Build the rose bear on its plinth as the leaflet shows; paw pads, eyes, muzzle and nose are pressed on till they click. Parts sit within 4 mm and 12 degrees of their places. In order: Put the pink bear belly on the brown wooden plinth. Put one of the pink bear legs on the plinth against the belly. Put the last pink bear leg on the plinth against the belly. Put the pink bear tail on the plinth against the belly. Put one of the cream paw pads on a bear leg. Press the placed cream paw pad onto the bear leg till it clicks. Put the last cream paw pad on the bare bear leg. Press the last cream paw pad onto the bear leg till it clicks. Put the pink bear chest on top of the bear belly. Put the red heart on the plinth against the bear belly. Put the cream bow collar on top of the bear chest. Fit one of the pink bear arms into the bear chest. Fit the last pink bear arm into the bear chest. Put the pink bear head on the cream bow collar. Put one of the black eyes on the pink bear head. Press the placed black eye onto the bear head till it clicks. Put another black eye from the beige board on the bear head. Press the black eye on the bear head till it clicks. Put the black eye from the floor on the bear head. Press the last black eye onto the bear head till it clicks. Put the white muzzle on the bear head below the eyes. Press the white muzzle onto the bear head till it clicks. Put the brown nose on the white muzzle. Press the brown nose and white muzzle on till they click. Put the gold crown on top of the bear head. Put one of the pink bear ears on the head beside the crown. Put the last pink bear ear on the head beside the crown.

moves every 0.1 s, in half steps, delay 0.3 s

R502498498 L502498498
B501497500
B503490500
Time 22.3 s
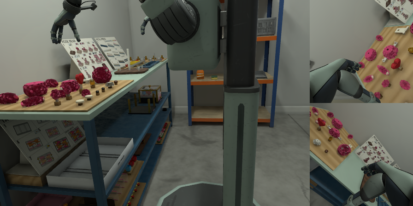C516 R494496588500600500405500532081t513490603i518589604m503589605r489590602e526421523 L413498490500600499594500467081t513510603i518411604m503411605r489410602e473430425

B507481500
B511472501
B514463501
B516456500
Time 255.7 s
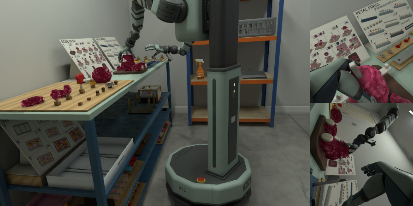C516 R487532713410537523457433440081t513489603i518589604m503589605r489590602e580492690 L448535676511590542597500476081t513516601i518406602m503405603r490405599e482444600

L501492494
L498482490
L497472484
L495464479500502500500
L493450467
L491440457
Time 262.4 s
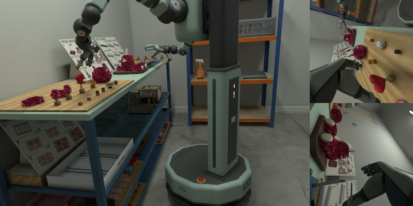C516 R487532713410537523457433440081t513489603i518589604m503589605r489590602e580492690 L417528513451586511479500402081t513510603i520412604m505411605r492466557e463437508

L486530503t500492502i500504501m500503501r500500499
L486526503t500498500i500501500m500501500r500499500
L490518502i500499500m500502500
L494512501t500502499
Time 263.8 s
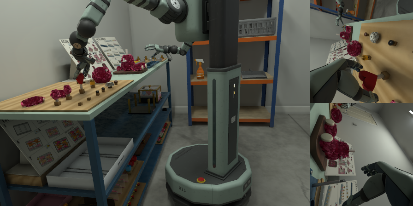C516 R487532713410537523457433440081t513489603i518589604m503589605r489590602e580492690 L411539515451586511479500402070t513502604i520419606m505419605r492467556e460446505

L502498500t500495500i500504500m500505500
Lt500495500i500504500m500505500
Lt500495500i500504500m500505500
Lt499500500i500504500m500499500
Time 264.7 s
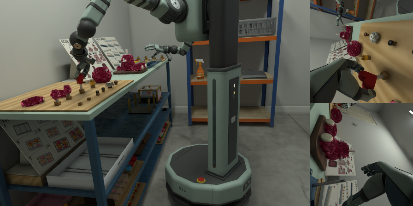C516 R487532713410537523457433440081t513489603i518589604m503589605r489590602e580492690 L411539515451586511479500402054t512494604i520428605m505426605r492467556e460447505

Lt501482498i499508500m500513498
Lr500500498
Lm500512498r500500498
Li500506499r500500498
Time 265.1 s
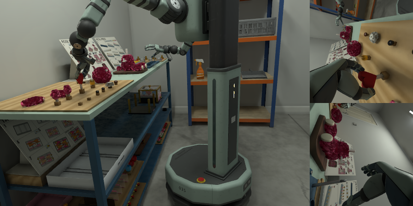C516 R487532713410537523457433440081t513489603i518589604m503589605r489590602e580492690 L411539514451586511479500402050t513491604i520431605m505427605r492467554e460447505

hold
Lr500500498
L502494500
L502488500
L504482499i499505500r500499498
L504478499
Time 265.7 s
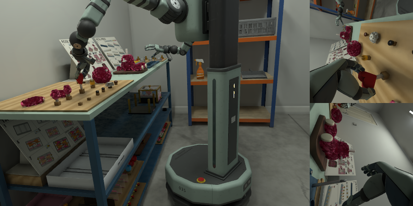C516 R487532713410537523457433440081t513489603i518589604m503589605r489590602e580492690 L411539515451586511479500402049t513491604i520432605m505428605r492467550e460447505

L502474500
L502472500
L502472500r500499499
L502472500
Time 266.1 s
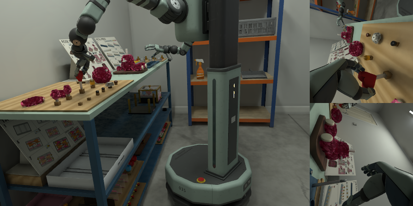C516 R487532713410537523457433440081t513489603i518589604m503589605r489590602e580492690 L411535514451586511479500402049t513491604i520432605m505427605r492466548e461444506

L502482500
L502492500
hold
hold
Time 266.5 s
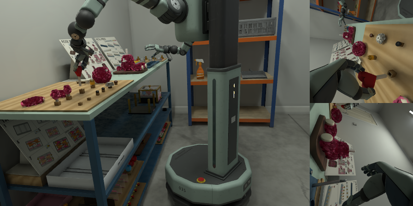C516 R487532713410537523457433440081t513489603i518589604m503589605r489590602e580492690 L411529514451586511479500402049t513491604i520432605m505427605r492465547e462441507

L502486500
L504472501
L506464511
L509462525500502500500
L517462548
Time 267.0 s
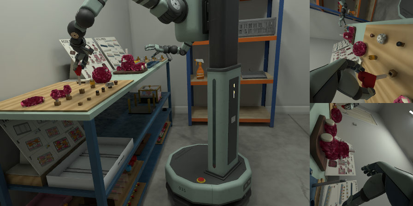C516 R487532713410537523457433440081t513489603i518589604m503590605r489590602e580492690 L410528514451586511479500402049t513491604i520432605m505427605r492465547e462440507

L524462571500502500500e511448551
L528460580500504500500
L530458581
L532466581500502498500
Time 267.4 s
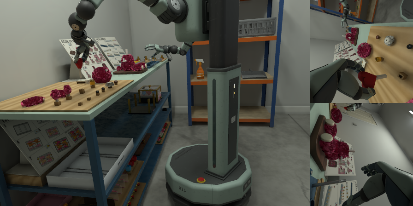C516 R487532713410537523457433440081t513489603i518589604m503589605r489590602e580492690 L412520520451586511478500402049t513491604i520432605m505427605r492465547e464432513

L533474583
L531482583500504500500
L530488581500504500500
L533492583
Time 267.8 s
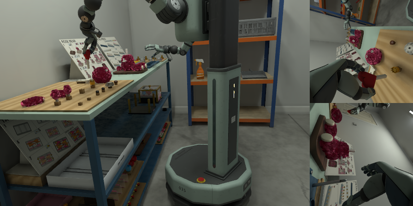C516 R487532713410537523457433440081t513489603i518589604m503589605r489590602e580492690 L418512538451587512476500403049t513491604i520432605m505427605r492465547e468421527

L533496585502502500500
L533498587
L534496589500502498500
L534494589500504498500t499481497r500499500
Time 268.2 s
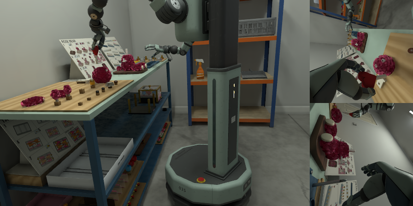C516 R487532713410537523457433440081t513489603i518589604m503589605r489590602e580492690 L424510557452587512474499403049t513491604i520432605m505427605r492465547e472415540

L536494588
L536496588500502500500
L535500586500502500500
L535504584
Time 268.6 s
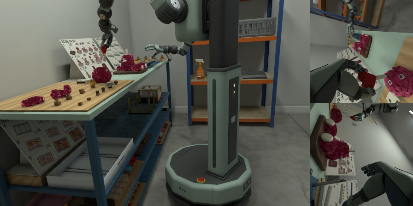C516 R487532713410537523457433440081t513489603i518589604m503590605r489590602e580492690 L431509578453587513472500404049t513491604i520432605m505427605r492464547e477412554

L537506584500502500500
L540508581
L540510579502502500500t501482498
L540510579
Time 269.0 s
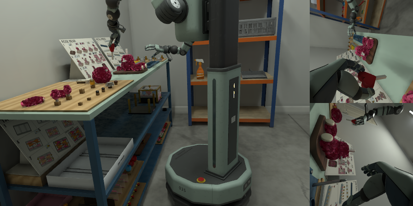C516 R487532713410537523457433440081t513489603i518589604m503589605r489590602e580492690 L439509598453587513471499404048t512490604i520432605m505427605r492464547e485411567

L542512579500502500500e529506528
L542512579500502500500e513498505
L540508579502502500500e502500502
L542508579e497504505
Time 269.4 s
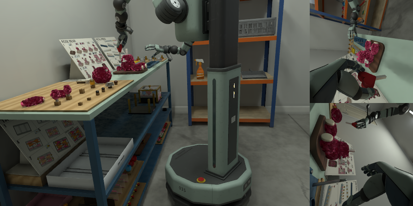C516 R487532713410537523457433440081t513489603i518589604m503589605r489590602e580492690 L447512616454588514470500405048t513491604i520432605m505427605r492464547e494413580

L542510581500502500500e490508508
L540512581e489516517
L534514579e487524525
L528518580e487534536
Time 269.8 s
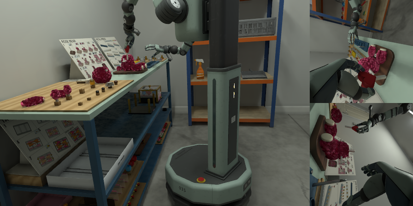C516 R487532713410537523457433440081t513489603i518589604m503589605r489590602e580492690 L456514635454588515469500405048t513490605i520433605m505427605r492464547e496413581

L521522579500502500500e480542537
L513522567e481542535
L505518550e482536529
L505514534e482530520
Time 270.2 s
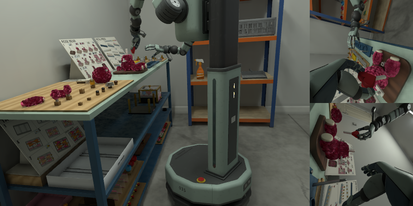C516 R487532713410537523457433440081t513489603i518589604m503589605r489590602e580492690 L464518654454588515468499405048t513490605i520433605m505427605r492464547e494418587

L505510523e485524514
L501506516
L500504510
hold
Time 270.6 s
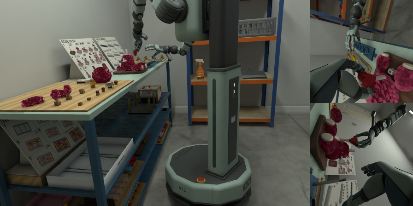C516 R487532713410537523457433440081t513489603i518589604m503589605r489590602e580491690 L466523667455588515467499405048t513490605i520433605m505427605r492464547e490425592

hold
hold
hold
hold
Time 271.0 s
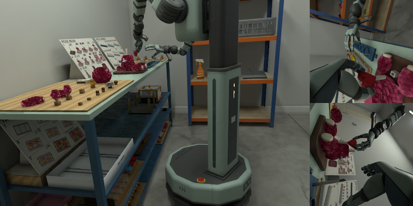C516 R487532713410537523457433440081t513489603i518589604m503589605r489590602e580492690 L466524670455588515467499405048t513490605i520433605m505427605r492464547e489428594

L497498495
hold
hold
hold
L502504498502498498500
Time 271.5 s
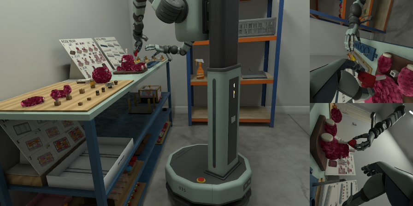C516 R487532713410537523457433440081t513489603i518589604m503589605r489590602e580492690 L465524669454588515467499405048t513490605i520433605m505427605r492464547e489428594

L503510497501498496500
L503512495499498494500
L503514493498496492500t502482497i498505499m501513498
L503518495
L501520496
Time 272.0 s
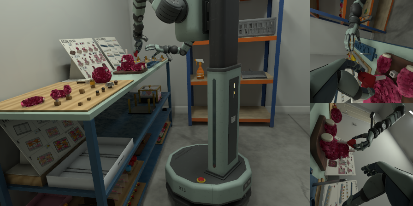C516 R487532713410537523457433440081t513489603i518589604m503589605r489590602e580492690 L466525669456588515468500405048t513490605i520433605m505427605r492464547e488428594

L499514496
L500508498
L500504498
hold
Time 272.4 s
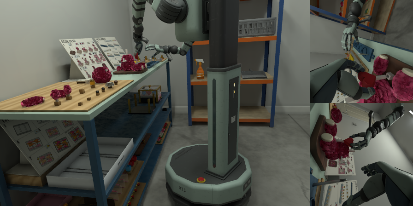C516 R487532713410537523457433440081t513489603i518589604m503590605r489590602e580492690 L466529669459590513470500405048t514490604i519433605m505427605r492464547e486431595

hold
Lt499482497
hold
L503500497500502500500
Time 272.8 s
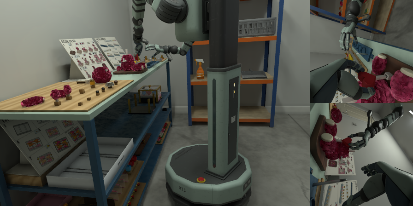C516 R487532713410537523457433440081t513489603i518589604m503589605r489590602e580492690 L466531669459590513470500405048t514490604i519433605m505427605r492464547e486432595

L505502497498504500500
L503504497
L502504498
L501504496
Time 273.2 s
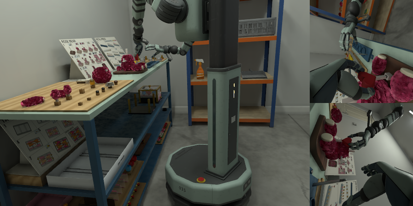C516 R487532713410537523457433440081t513489603i518589604m503589605r489590602e580492690 L467531669459590513469500405048t513490604i519433605m505427605r492464547e486432596

L501506496
L502510498
L502510498
L501508496
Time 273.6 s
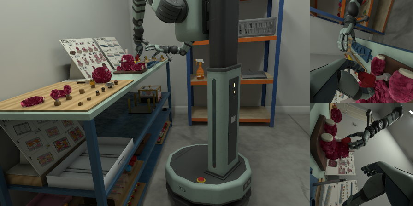C516 R487532713410537523457433440081t513489603i518589604m503589605r489590602e580492690 L467532669459590513468499405048t513490604i519433605m505427605r492464547e486432596

L499508496
hold
hold
hold
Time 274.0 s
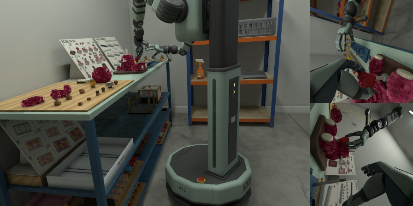C516 R487532713410537523457433440081t513489603i518589604m503589605r489590602e580492690 L467534669459590513468499405048t513490604i519433605m505427605r492464547e486434597

L500502498
L500506498
L499508496
L499506496
hold
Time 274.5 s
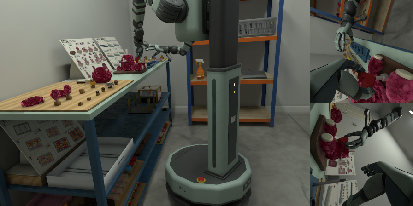C516 R487532713410537523457433440081t513489603i518589604m503589605r489590602e580492690 L467535669459590513468499405048t513490604i519433605m505427605r492464547e485435597

hold
hold
Lt500491499i500502500m500507499
Lt500501500i500501500m500501500
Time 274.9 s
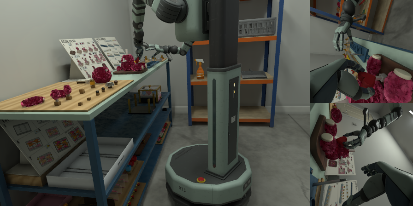C516 R487532713410537523457433440081t513489603i518589604m503589605r489590602e580492690 L467537669459590513468499405048t513491604i519433605m505427605r492464547e485436598

Li500499500m500499500
hold
Lt500499500i500498500m500499500
Lt500501500m500499500
Lt500505500i500494500m500495500
Lt500507500i500493500m500493500r500501504
Lt500505500m500495500r500503505
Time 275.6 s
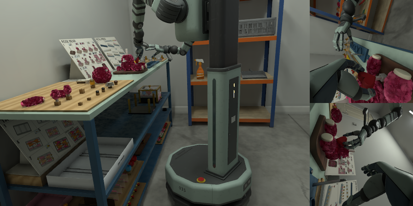C516 R487532713410537523457433440081t513489603i518589604m503589605r489590602e580492690 L467537669459590513468499405052t513492604i520431605m505425605r492464547e485436598

Lm500499500r500502506
L502494498m500502500r500501505
L503488497i500499500m500503500
L509480494m500503500r500500502
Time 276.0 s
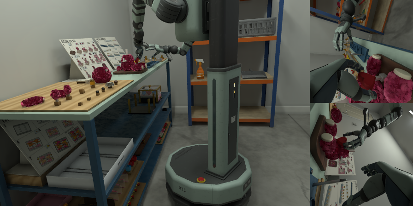C516 R487532713410537523457433440081t513489603i518589604m503589605r489590602e580492690 L467537669459590513468499405064t513498604i520425605m505419605r492465550e485436598

L515470493m500503500r500500501
L518460488
L512452481
L493458467
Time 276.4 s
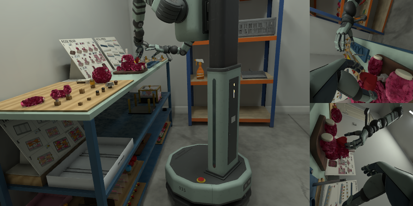C516 R487532713410537523457433440081t513489603i518589604m503589605r489590602e580492690 L468534668459590513468499405063t513499604i520424605m505422605r492466555e486434597

L467472450499498496500
L447484438499498494500
L437490430499498494500
L433490429499496494500
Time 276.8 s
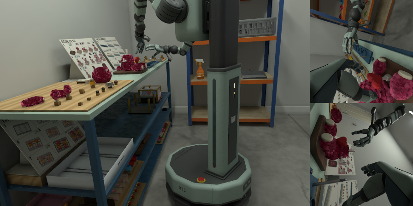C516 R487532713410537523457433440081t513489603i518589604m503589605r489590602e580492690 L469525664458590513468499405063t513499604i520423605m505423605r492466555e488426592

L434490431
L432492431497498497500
L430492431497496495500
L432492431499496494500
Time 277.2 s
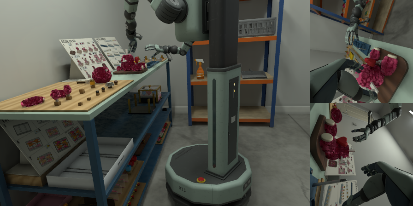C516 R487532713410537523457433440081t513489603i518589604m503589605r489590602e580492690 L456523650462592512470500404063t513499604i520423605m505423605r492466555e480422581

L435496428499498494500e459510442
L437502426499498496500
L438510423499498496500
L441514425499498496500
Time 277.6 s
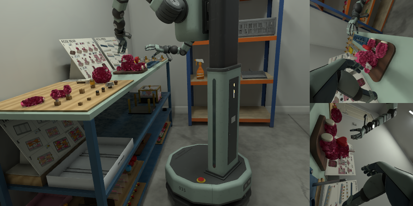C516 R487532713410537523457433440081t513489603i518589604m503589605r489590602e580492690 L441521635465593509473500404063t513499604i520423605m505423605r492466555e471421569

L441518427499496494500
L441518427
L444518424499498496500
L445516426499498496500
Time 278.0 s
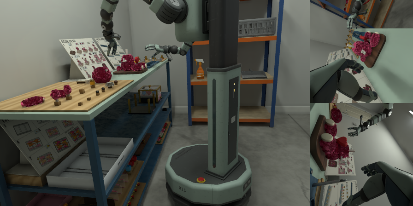C516 R487532713410537523457433440081t513489603i518589604m503589605r489590602e580492690 L428523618469595508474500404063t513499604i520423605m505423605r492466555e464425557

L443516428497498497500
L443518428497496497500
L445518426499496496500
L449524433499498496500
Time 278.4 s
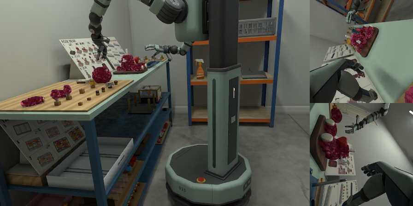C516 R487532713410537523457433440081t513489603i518589604m503589605r489590602e580492690 L415527602472596507476500403063t513499604i520423605m505423605r492466555e458430547

L453536445499498496500
L463546463
L476550485
L487544499
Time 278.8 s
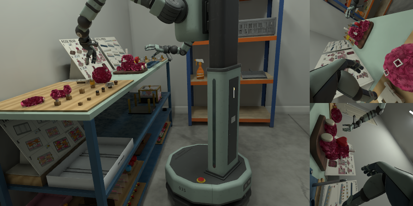C516 R487532713410537523457433440081t513489603i518589604m503590605r489590602e580492690 L403532586475597506478500403063t513499604i520423605m505423605r492466555e453439539

L492534502
L496526501
L498520500
L498512498
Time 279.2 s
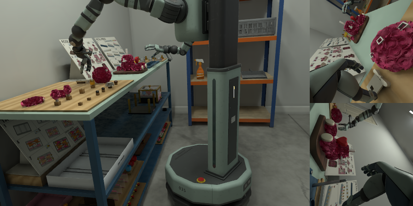C516 R487532713410537523457433440081t513489603i518589604m503589605r489590602e580492690 L396543582476597505478500402063t513499604i520423605m505423605r492466555e448450538

hold
hold
hold
hold
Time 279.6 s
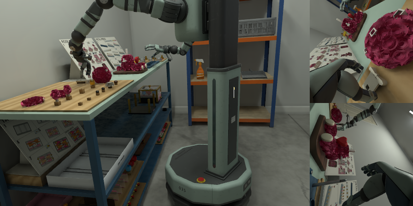C516 R487532713410537523457433440081t513489603i518589604m503590605r489590602e580492690 L395548582476597505478500402063t513499604i520423605m505423605r492466555e447455539

hold
L505498503
hold
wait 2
L502502500
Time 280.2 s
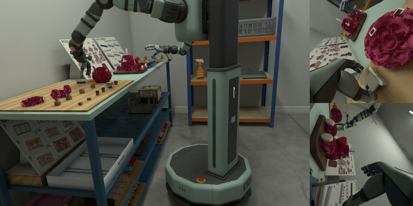C516 R487532713410537523457433440081t513489603i518589604m503589605r489590602e580492690 L395548582476597505478500402063t513499604i520423605m505423605r492466555e447455539

L502510500
L500518500
L498522498
L498518500
L498516500
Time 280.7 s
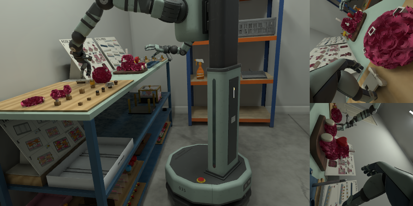C516 R487532713410537523457433440081t513489603i518589604m503589605r489590602e580492690 L395549582476597505478500402063t513499604i520423605m505423605r492466555e447456539

L498510502
L502506500
L502502500
hold
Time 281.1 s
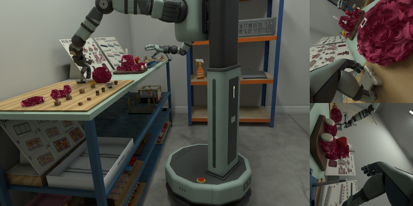C516 R487532713410537523457433440081t513489603i518589604m503590605r489590602e580492690 L394554582476597505478500402063t513499604i520423605m505423605r492466555e446461540

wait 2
L502500500t500496500i500504500m500503500
L502502500t500494500i500506500m500505500
Li500506500
Lt499495500i500506500m500505500
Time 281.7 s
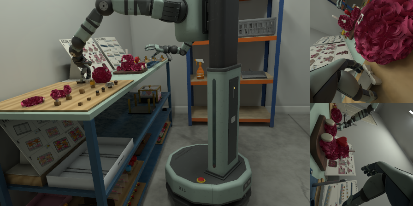C516 R487532713410537523457433440081t513489603i518589604m503589605r489590602e580492690 L394555583476597505478500402063t513499604i520423605m505423605r492466555e445462540

Lt499495500i500505500m500505500
Lt500495500i500505500m500505500
Lt500495500i500505500m500505500
Lt500496500i500505500m500505500
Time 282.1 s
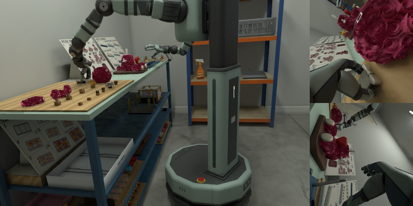C516 R487532713410537523457433440081t513489603i518589604m503589605r489590602e580492690 L394555583476597505478500402051t513493604i520430605m505428605r492466555e445462540

Lt500496500i500505500m500505500
Lt500496500i500504500m500505500
Lt500501500i500499500m500505500
Lt500496500i500501500m500502500
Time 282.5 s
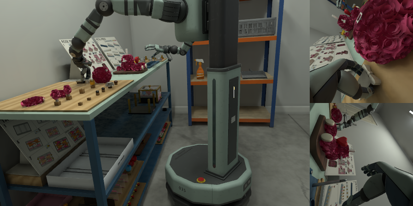C516 R487532713410537523457433440081t513489603i518589604m503590605r489590602e580492690 L394555583476597505478500402040t513488604i520436605m505435605r492466555e445462540

L502496500t501489498i500504499m500504498r500500498
L502490500t501481497i499508499m500506498
L504482499m500507497r500500497
L504470499t501482496i499509498m500509497
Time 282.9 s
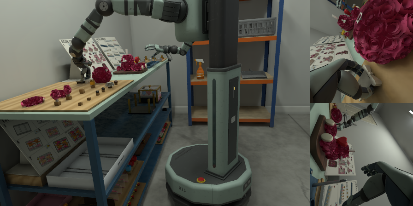C516 R487532713410537523457433440081t513489603i518589604m503589605r489590602e580492690 L394555583476597505478500402038t512488605i520437605m505438606r492466555e445462540

L504460501i499510498r500500498
L510448510r500500498
L517440523r500500498
L532438542e517444513
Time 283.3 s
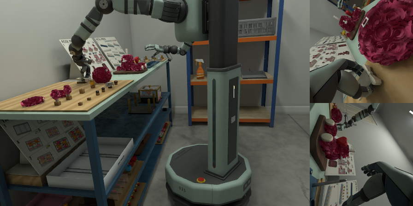C516 R487532713410537523457433440081t513489603i518589604m503589605r489590602e580492690 L394552583476597505478500402035t513485604i520438605m505438605r492466552e446459540

L545440556m500509498r500500498e521440520
L552442560
L553444562
L551446563500500498500r500499498
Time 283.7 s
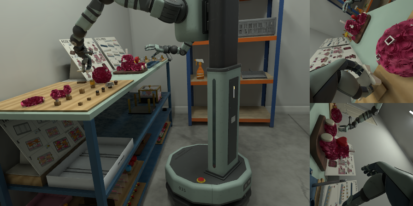C516 R487532713410537523457433440081t513489603i518589604m503589605r489590602e580492690 L397540588476597505478500402035t513485604i520438605m505438605r492466550e449448541

L549446565
L549454565
L551460567
L552468570r500499500
